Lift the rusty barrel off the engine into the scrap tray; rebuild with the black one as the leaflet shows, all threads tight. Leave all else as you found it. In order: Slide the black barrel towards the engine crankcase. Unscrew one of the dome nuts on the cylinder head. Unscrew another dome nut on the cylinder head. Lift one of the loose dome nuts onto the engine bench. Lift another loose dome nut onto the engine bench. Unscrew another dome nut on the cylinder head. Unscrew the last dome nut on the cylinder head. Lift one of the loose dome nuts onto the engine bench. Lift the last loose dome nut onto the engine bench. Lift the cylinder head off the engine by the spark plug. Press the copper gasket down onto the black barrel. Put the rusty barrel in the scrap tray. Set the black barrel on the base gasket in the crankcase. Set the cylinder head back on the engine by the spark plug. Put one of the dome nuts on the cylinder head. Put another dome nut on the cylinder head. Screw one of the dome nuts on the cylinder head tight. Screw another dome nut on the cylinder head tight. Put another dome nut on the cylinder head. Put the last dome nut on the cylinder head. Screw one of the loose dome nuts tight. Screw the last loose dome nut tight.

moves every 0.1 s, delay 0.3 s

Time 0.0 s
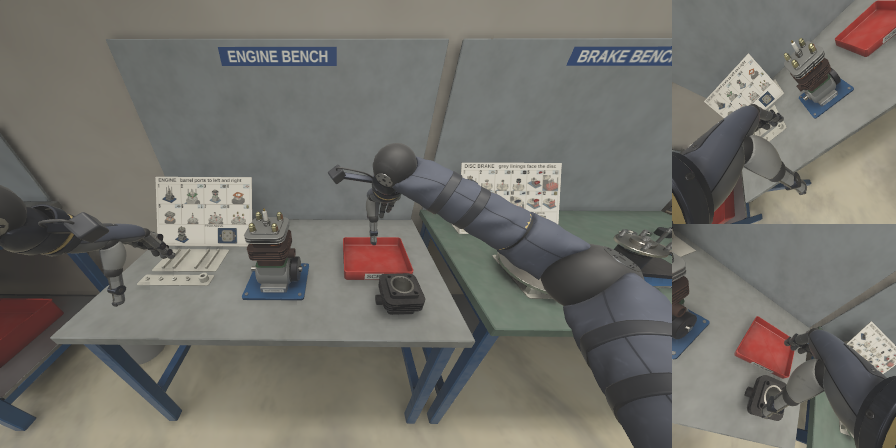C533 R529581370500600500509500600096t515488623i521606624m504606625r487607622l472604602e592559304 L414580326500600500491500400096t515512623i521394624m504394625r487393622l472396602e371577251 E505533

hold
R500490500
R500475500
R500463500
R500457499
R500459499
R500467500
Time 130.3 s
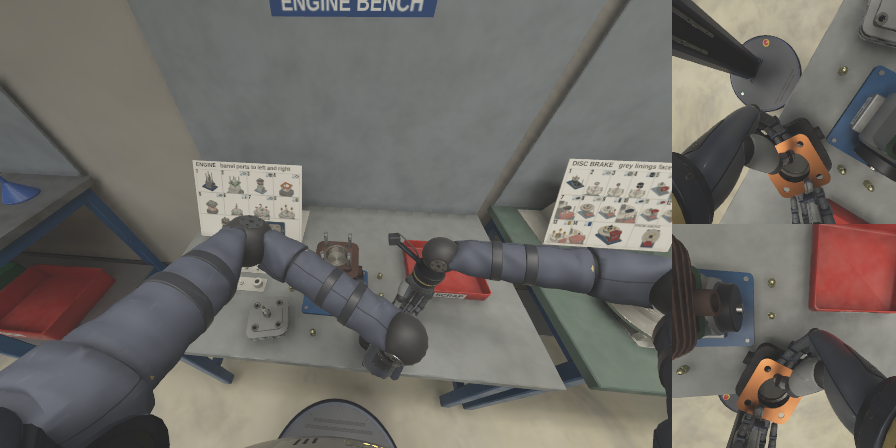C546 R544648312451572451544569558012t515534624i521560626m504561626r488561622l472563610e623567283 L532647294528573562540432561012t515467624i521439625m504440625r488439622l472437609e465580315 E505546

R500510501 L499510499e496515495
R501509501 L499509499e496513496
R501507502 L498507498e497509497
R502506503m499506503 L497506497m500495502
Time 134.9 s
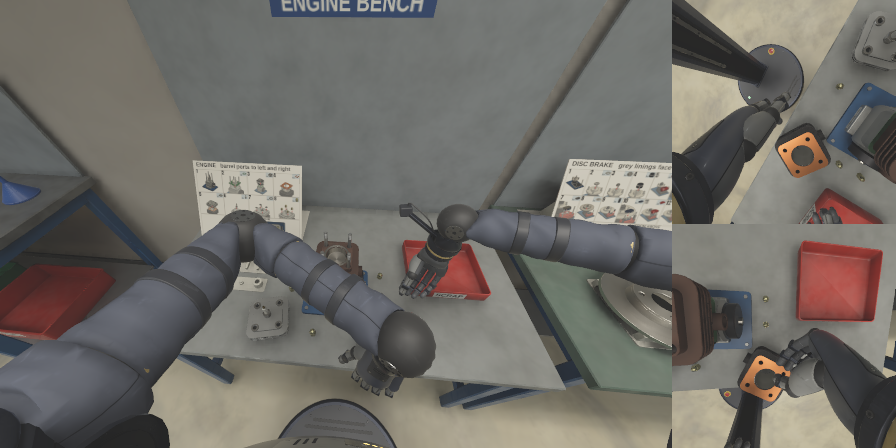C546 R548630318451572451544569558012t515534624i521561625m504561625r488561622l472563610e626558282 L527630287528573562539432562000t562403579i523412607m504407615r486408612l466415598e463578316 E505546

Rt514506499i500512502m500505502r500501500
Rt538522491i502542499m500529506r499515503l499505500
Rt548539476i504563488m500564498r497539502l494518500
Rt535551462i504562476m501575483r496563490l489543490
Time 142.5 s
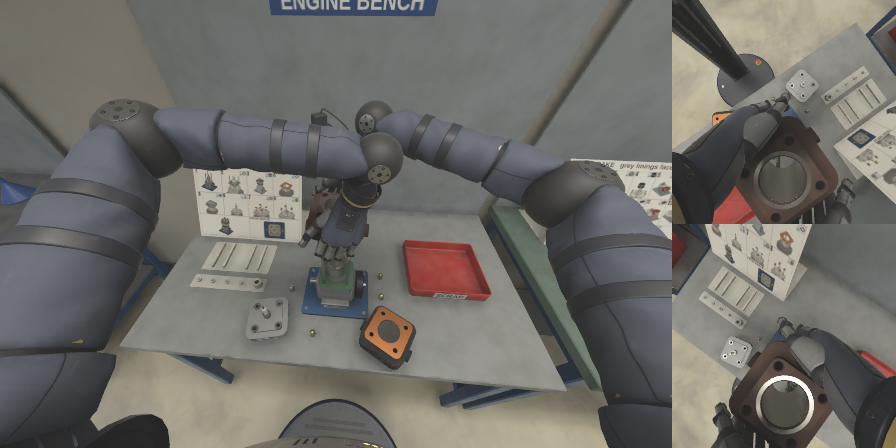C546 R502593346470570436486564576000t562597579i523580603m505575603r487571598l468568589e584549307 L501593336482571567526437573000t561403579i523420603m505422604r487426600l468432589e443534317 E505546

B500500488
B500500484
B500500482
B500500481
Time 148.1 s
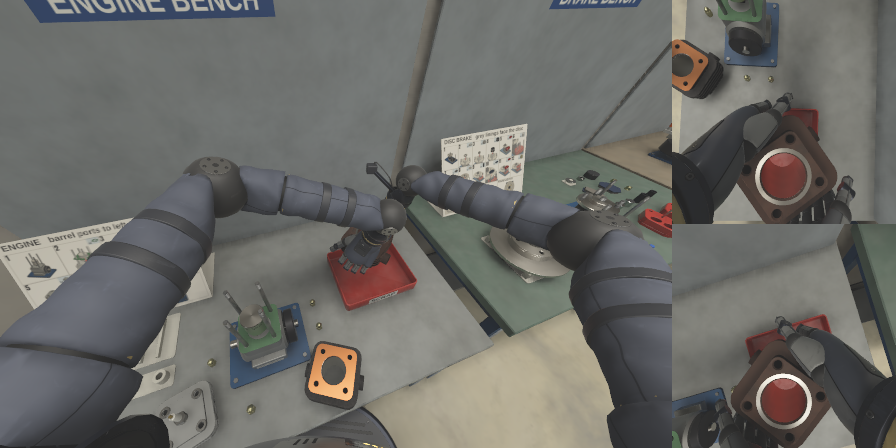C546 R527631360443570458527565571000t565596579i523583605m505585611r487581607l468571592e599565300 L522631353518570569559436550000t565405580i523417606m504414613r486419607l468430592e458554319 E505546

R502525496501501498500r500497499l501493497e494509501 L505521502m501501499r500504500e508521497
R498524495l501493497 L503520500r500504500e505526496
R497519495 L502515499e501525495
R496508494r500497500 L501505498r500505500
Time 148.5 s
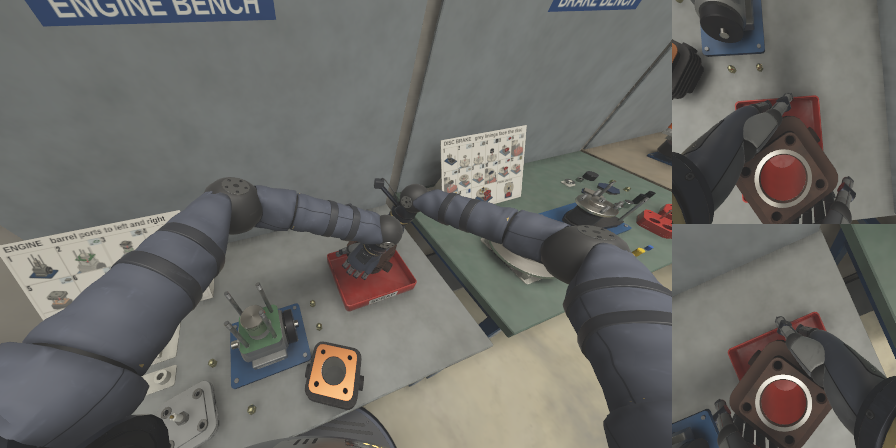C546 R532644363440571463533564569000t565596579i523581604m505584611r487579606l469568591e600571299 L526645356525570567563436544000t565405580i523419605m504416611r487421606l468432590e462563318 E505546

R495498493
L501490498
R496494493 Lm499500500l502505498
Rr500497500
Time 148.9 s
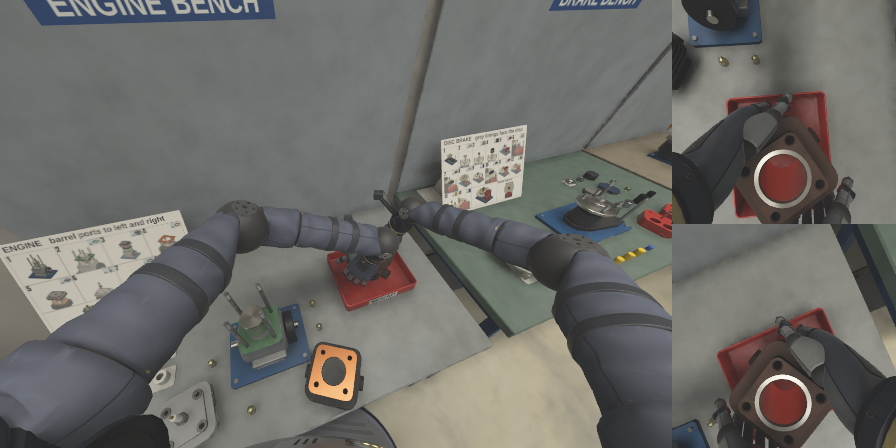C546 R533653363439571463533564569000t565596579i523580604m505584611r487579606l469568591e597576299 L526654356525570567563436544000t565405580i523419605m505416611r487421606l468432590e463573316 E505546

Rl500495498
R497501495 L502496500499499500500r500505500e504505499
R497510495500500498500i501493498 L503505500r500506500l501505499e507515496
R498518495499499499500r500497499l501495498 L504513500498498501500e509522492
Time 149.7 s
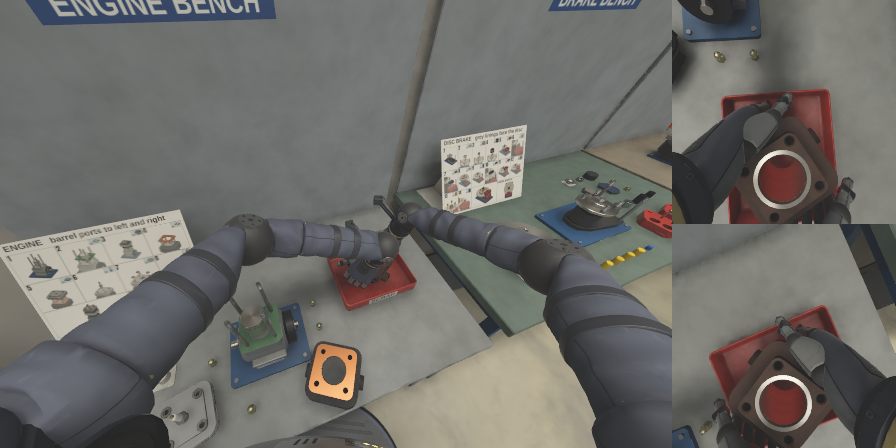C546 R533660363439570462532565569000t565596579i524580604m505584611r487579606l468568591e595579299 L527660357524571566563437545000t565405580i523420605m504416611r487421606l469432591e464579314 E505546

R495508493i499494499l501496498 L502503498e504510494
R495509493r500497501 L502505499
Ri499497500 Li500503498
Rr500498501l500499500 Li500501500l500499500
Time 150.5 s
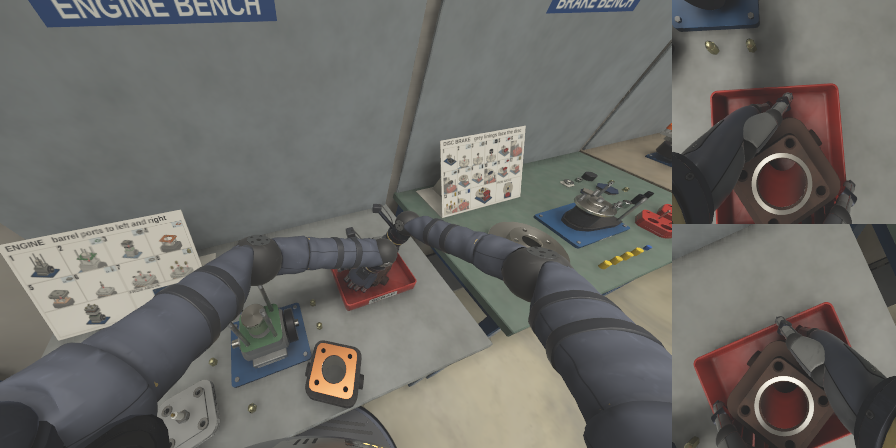C546 R534667366440571464533564570000t565596579i523577603m505584611r487577605l469565590e591585300 L527668358523572565563438547000t565405580i523425603m504416611r488423605l469435589e467589311 E505546

R500511495503503498500 L499504494497503504500i500497501r500502501e503507496
R501508496504502496500i500502501l499502500 L498502493496501504500r499500500e503508495
R503505498503501496500i500502500 L496500495495500504500r500497499e504505497
R505503500503500496500t499500501i500502500m500502501 L496498495495500504500e504502498
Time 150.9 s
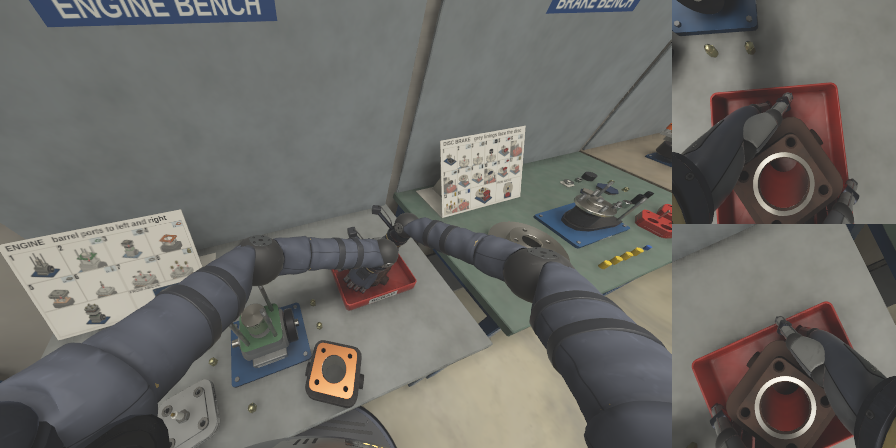C546 R534668366440573467535561571000t565595579i523578605m505583611r487578606l469567591e591585300 L527668358523574564566441545000t565405580i523422604m504416611r487425607l469432591e468589311 E505546

R506500502503500496500t498500501m500502500r499501499 L497496495496500504500e502502498
R505497502502500497500t499500500m499503500 L497495496497500503500e500503499
R503494502501500498500m500501500 L498494497e497501500
R502492502 L498492498
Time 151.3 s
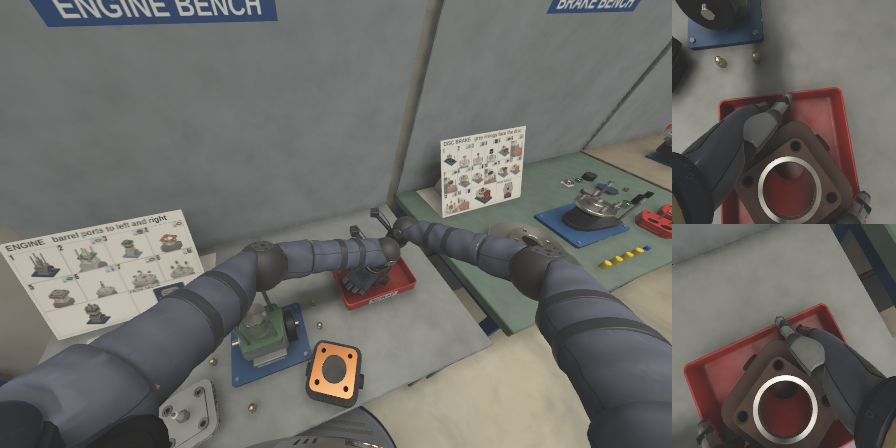C546 R535669366444578473539554574000t565595580i523580605m505583611r487577607l468569591e593583300 L526668355518580558570448549000t565405580i523420604m504416611r487422606l469432591e470592309 E505546

R503490502500500500500m500499500 L497489497
R504488503499500501500 L496487496501500499500
R504482504498500502500 L497481495503500498500
R503475504497500503500 L497473496504500497500e483487510
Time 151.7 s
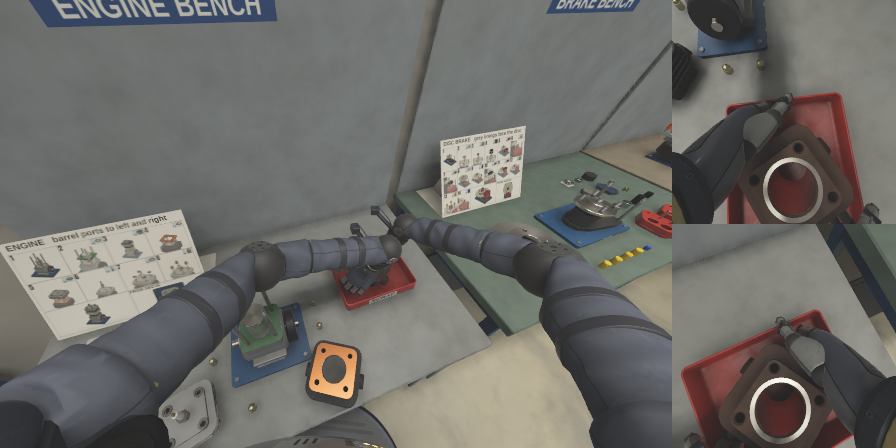C546 R537666368446580474541552575000t564596580i523581605m505585611r486578606l468569591e594581300 L525665354517581556571450550000t565405580i523420604m504416611r487422606l469432591e469592309 E505546

R502467504496500504500 L497465497504500496500e481483511
R503460504495499505500 L497459496505500496500e480482510
R504458504494499505500 L497455496505500496500
R504461503495500504500 L498453497504500496500
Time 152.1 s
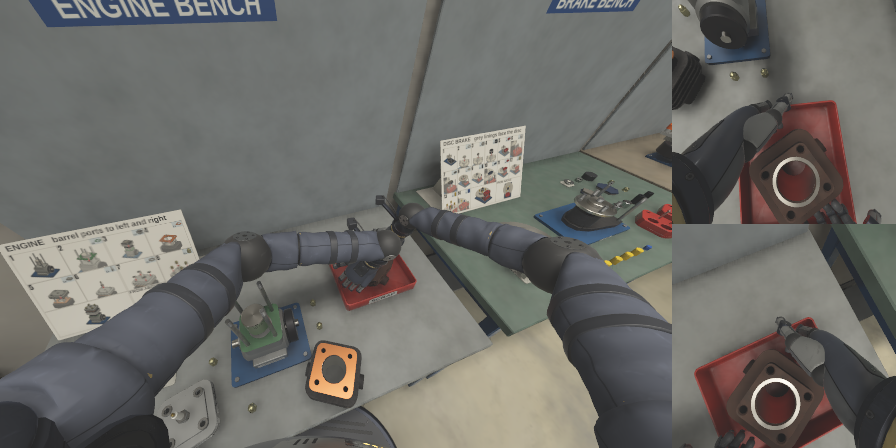C546 R538657369443577471539556573000t564596580i523580605m505584611r486578606l468569591e596578300 L523655352520578560569446548000t565405580i523420604m504416611r487422606l469432591e462588312 E505546

R502473502497500502500 L499452498503499497500
R501488501 L500451499
L501450500500500500500e500463509
L501449500e500453509
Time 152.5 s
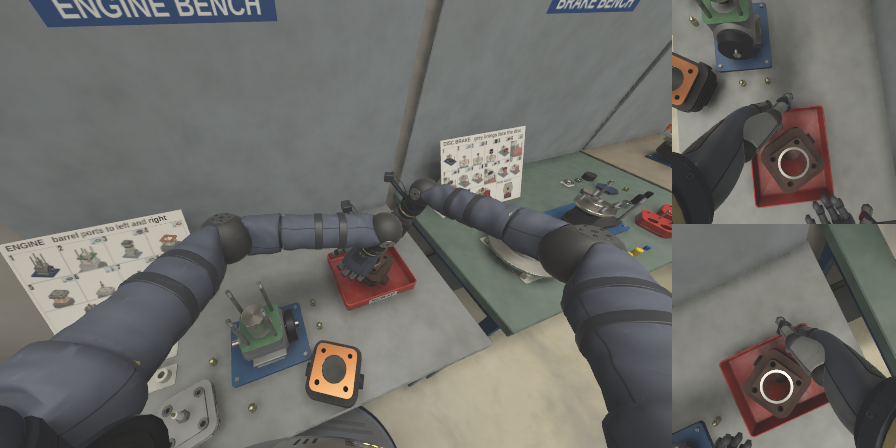C546 R540640371438571466535563569000t564596580i523580605m505584611r486578606l468569591e599571301 L522635351524572565565438544000t565405580i523420604m504416611r487422606l469432591e454580317 E505546

L501449499e500451506
Re500500500 L501450499e501449503
L500453499e502455500
L500460499e500459497
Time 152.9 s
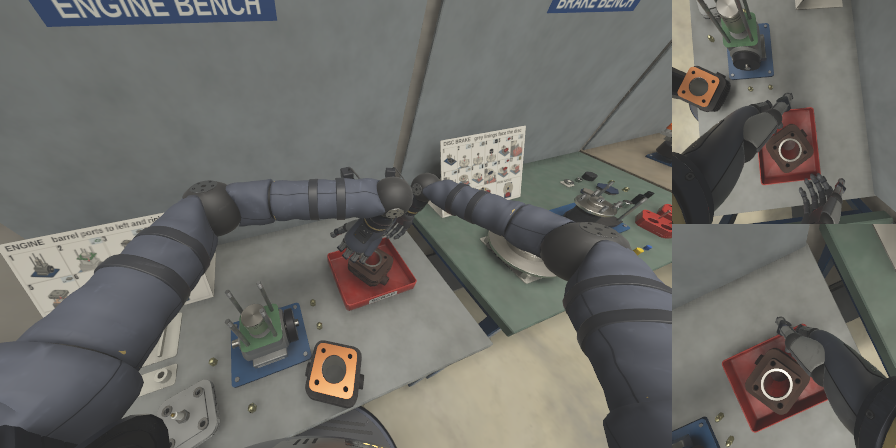C546 R540638371438571465535564569000t564596580i523580605m505584611r486578606l468569591e599570301 L523612350525572565565438544000t565405580i523420604m504416611r487422606l469432591e453565320 E505546

L500473500e501471497
Le500487498
hold
L500500501
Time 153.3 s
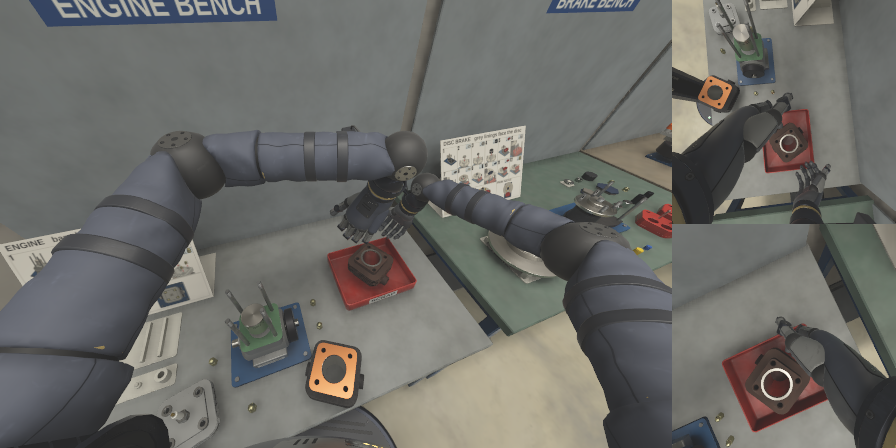C546 R540638371438571465535564569000t564596580i523580605m505584611r486578606l468569591e600570301 L523593350525571566565438544000t565405580i523420604m504416611r487422606l469432591e453544320 E505546

hold
B497500504
L500500499 B491500517
B482499534
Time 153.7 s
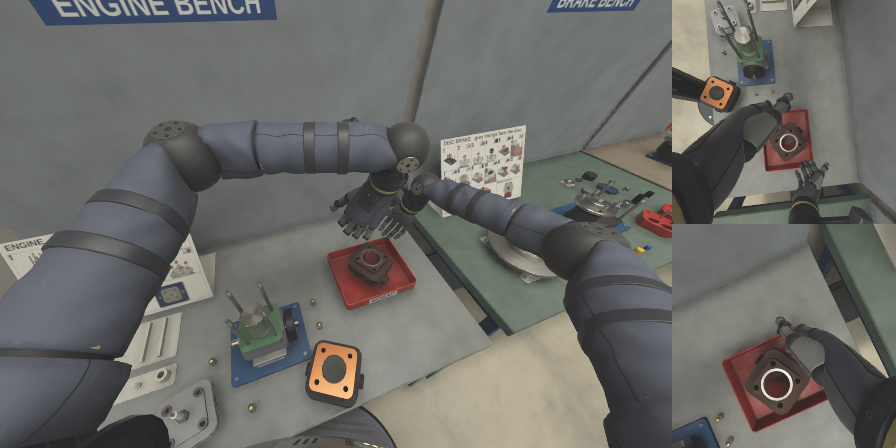C546 R540638371438571465535564569000t564596580i523580605m505584611r486578606l468569591e600570301 L523591350525572565565438544000t565405580i523420604m504416611r487422606l469432591e453541320 E505546

R496498498500500500500 L497499497 B474499550
L495498497 B468498560
R497498498 B464498566
B464498566
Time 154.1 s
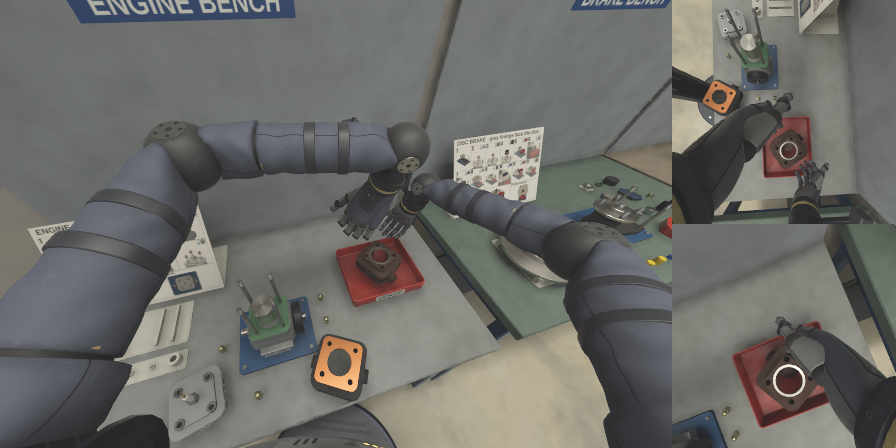C546 R539638370438570465534564568000t564596580i523580605m505584611r486578606l468569591e600570300 L522592350524572565565438544000t565405580i523420604m504416611r487422606l469432591e455541321 E505546

B466498561
B471499553
B478499539
B487499524
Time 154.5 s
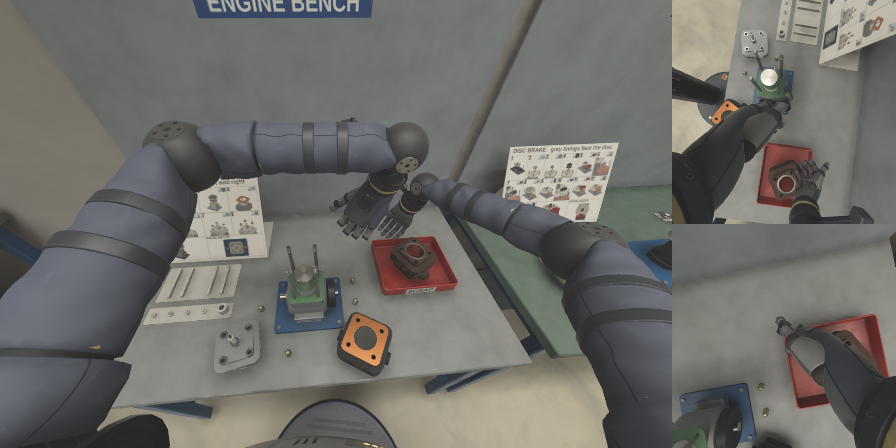C546 R539638371438571465535564569000t564596580i523580605m505584611r486578606l468569591e602570301 L523591350525572565565438544000t565405580i523420604m504416611r487422606l469432591e456541323 E505546

R502501501 L502501502 B495500510
R504501502 B500500509
L503501502 B501500515
B500500515
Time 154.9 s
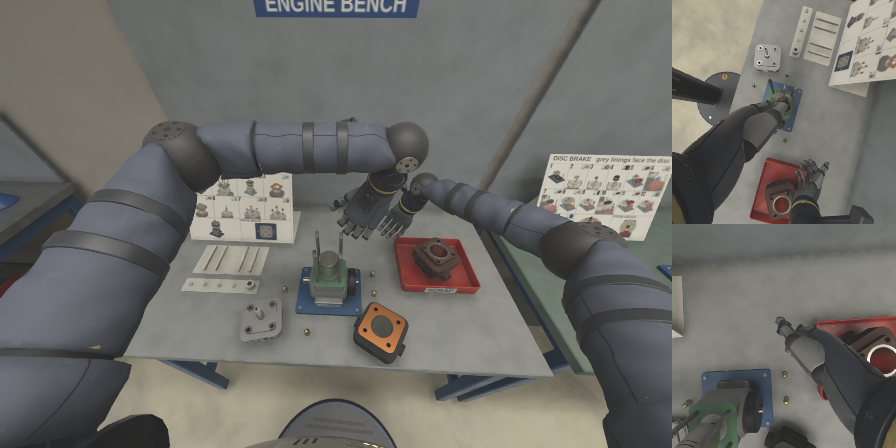C545 R539637371439571465535564569000t564596580i523580605m505584611r486578606l468569591e600570302 L523591351525571565565437544000t565405580i523420604m504416611r487422606l469432591e454541321 E505546

hold
hold
hold
R502501500
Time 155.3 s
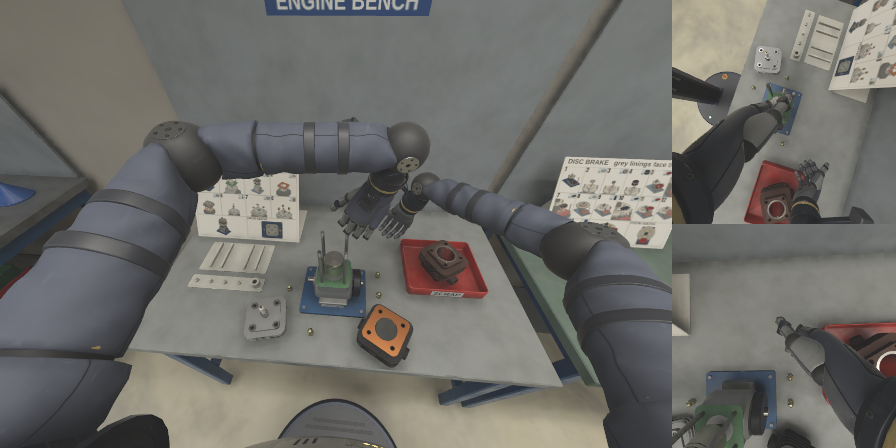C546 R540638371438571465535564568000t564596580i523580605m505584611r486578606l468569591e600570300 L523591350524572565565438544000t565405580i523420604m504416611r487422606l469432591e454541319 E505546

hold
hold
hold
hold
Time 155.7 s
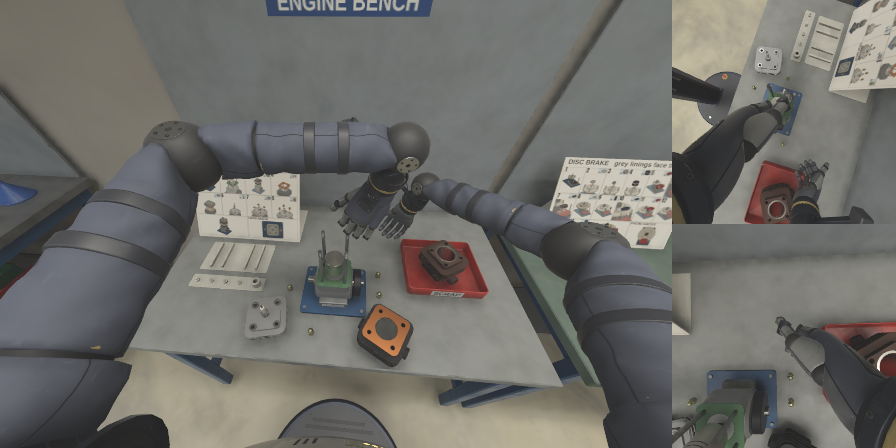C546 R539638371438570465535564568000t564596580i523580605m505584611r486578606l468569591e599570301 L523591350524572565565438544000t565405580i523420604m504416611r487422606l469432591e453541320 E505546

hold
hold
R501499483500499500500 L500509488500499500500
R502497465500498500500 L501519474
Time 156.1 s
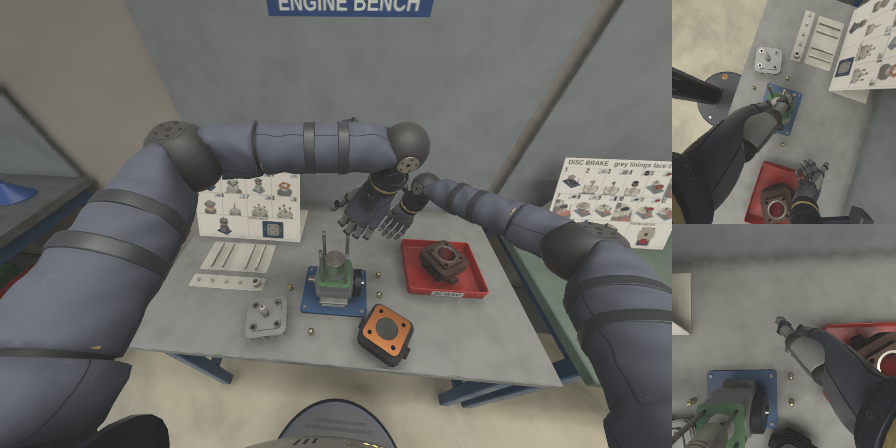C546 R540638371438571465535564569000t564596580i523580605m505584611r486578606l468569591e600570301 L523591350525572565565438544000t565405580i523420604m504416611r487422606l469432591e453541320 E505546

R503495454501497500500 L503524464500498500500
R503495449501496500500e534492476 L504527460500497500500
R504496447500496499500e531491476 L503530459
R503496447500496499500e529491475 L502531460499498500500
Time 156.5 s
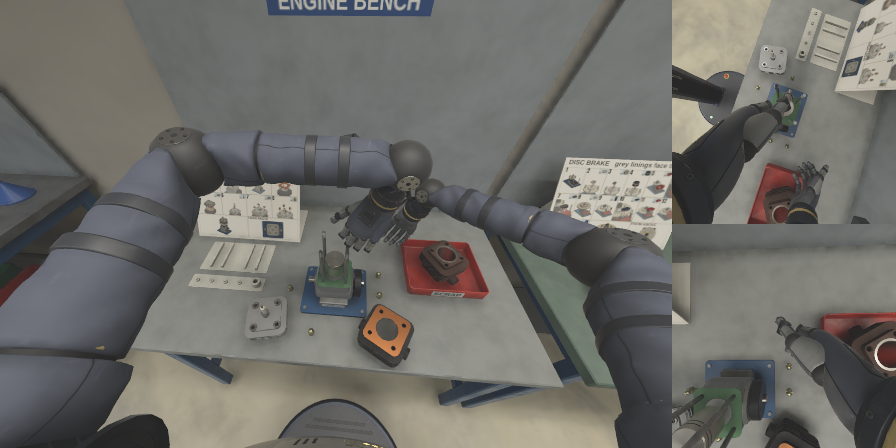C546 R540637361439571464534564569000t564596580i523580605m505584611r486578606l468569591e606569297 L523597343524572566564438545000t565405580i523420604m504416611r487422606l469432591e454543320 E505546

R502496447500496500500 L503530460499497499500
R503497447500496500500 L503530459
R503505450500496500500 L503530458500498500500
R501515457499497500500 L503530459499497500500e517536495
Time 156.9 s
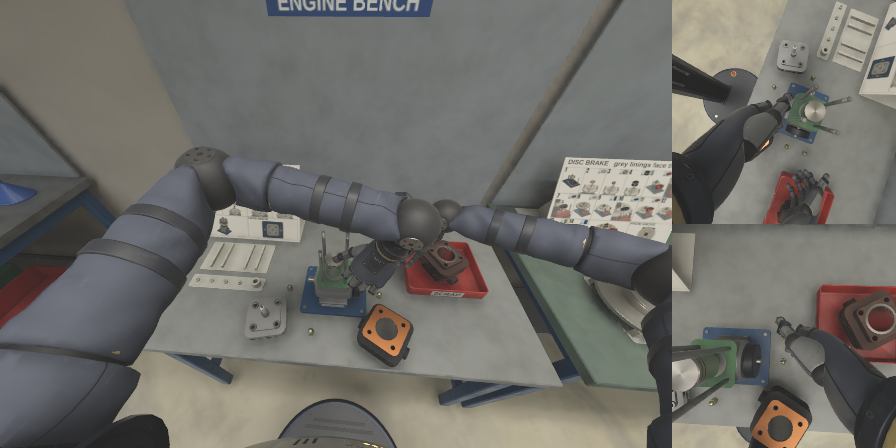C546 R542635337442572462530562572000t564596580i523580605m505584611r486578606l468569591e620566287 L524610325521572566562438547000t565405580i523420604m504416611r487422606l469432591e457550320 E505546

R499523474 L503530460499497500500e515554491
R498525490 L502531462e513560486
R499517498 L502535469500498500500e511555482
L503538477e504552480
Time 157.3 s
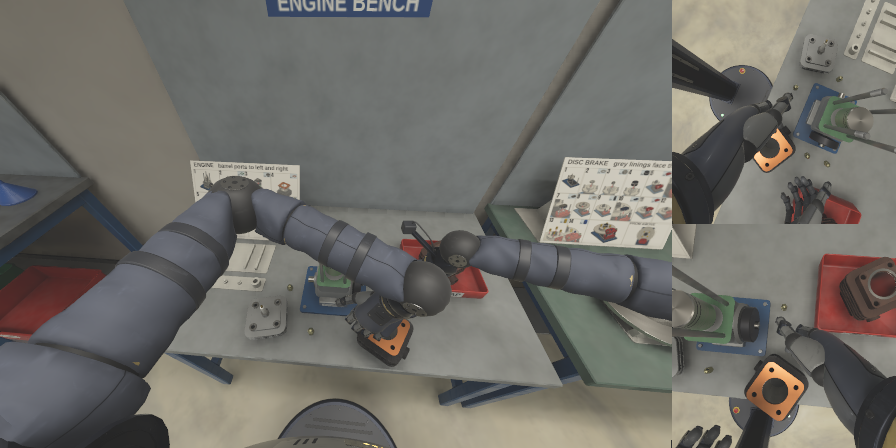C546 R543639317444572460527562574000t564596580i523580605m505584611r486578606l468569591e628566277 L526624307519572567560438550000t565405580i523420604m504416611r487422606l469432591e464562320 E505546

L503534487e498543482
L501527497e495530486
L500515501e495515493
L500505501
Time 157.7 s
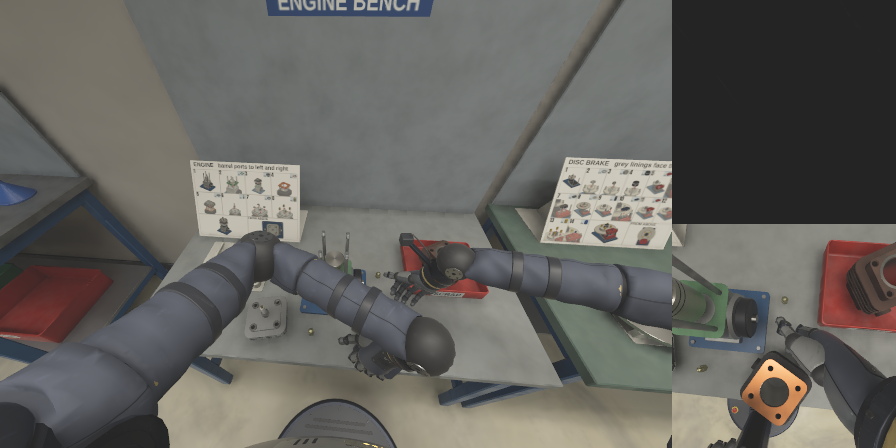C546 R543645316444572459527563573000t564596580i523580605m505584611r486578606l468569591e628570276 L527639294517572567559438552000t565405580i523420604m504416611r487422606l469432591e469587312 E505546

hold
hold
R499516498 L501516501e495515492
R497533497 L502532503e492530482
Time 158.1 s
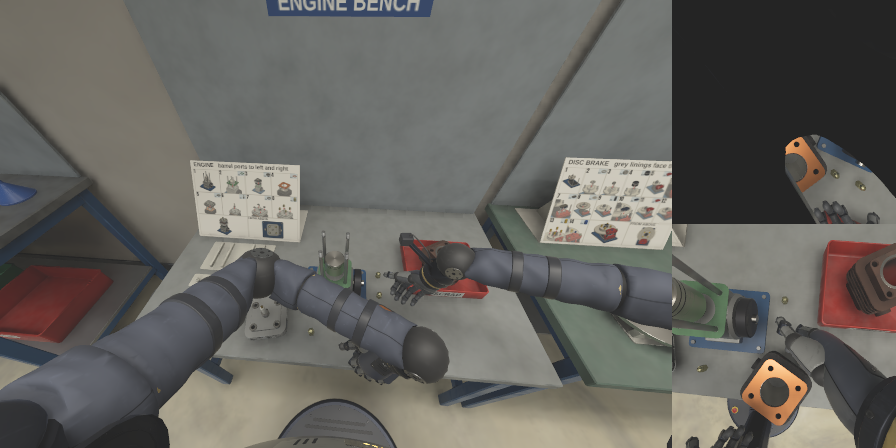C546 R543645316444572459527562573000t564596580i523580605m505584611r486578606l468569591e628570276 L528645294517572567559438551000t565405580i523420604m504416611r487422606l469432591e468595308 E505546

R497540496 L502540503e490537476
R497540497 L502540503500499499500e491535474
R497533495 L502533504e494522481
R497524493 L503524505500500500500e499509491
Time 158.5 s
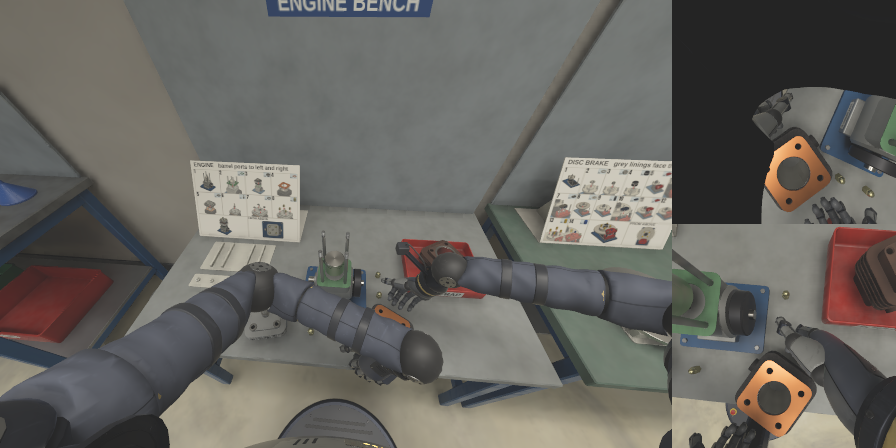C546 R542654315444572459527563573000t564596580i523580605m505584611r486578606l468569591e627573277 L528654295517572567559438551000t565405580i523420604m504416611r487422606l469432591e467602304 E505546

R494513491 L506513508
R492504489 L509504511
R492497490 L508497511
R495494492 L504493507
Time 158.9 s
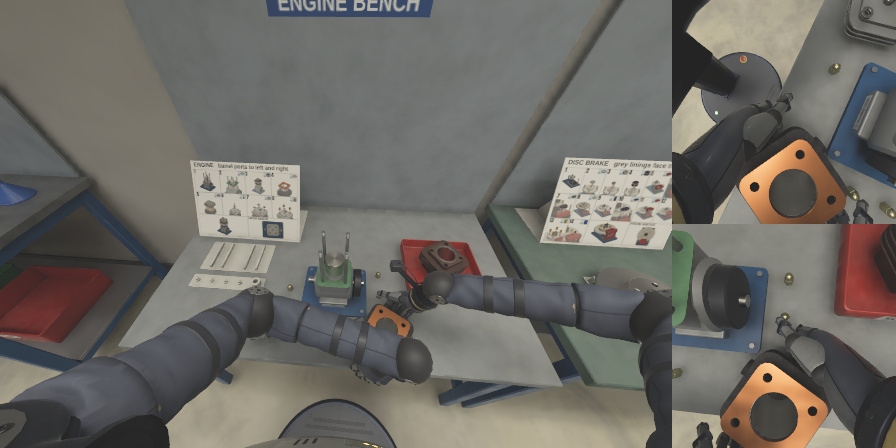C546 R540667313444572459527563573000t564596580i523580605m505584611r486578606l468569591e624580278 L529668297517572567559438552000t565405580i523420604m504416611r487422606l469432591e464612296 E505546

R498491496 L502491503
R499488499e502493501 L501487501l500501500
R499481500l501498500e503488502 L500480501
R498473500i500496498l501496499 L500473500
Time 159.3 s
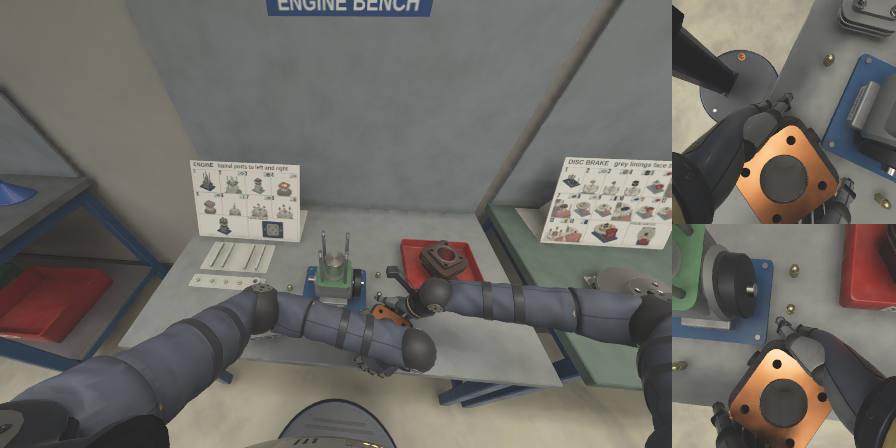C546 R538666309444572459527562573000t564596580i523581605m505584611r486579606l468570591e623582277 L532666301517572567559438552000t565405580i523418605m504416611r487421606l468430591e467610297 E505546

R498468499i501493497l502494498 L500468498i500506498l500505498
R498469498i501492497m500498500r501497500l502493497 L500468497i500507497l501506498
R498478499l502492497 L501477498i500508497m501500501r501503499l501507497
R498488499i500491496r501497500l501492496 Li501508496r501503499
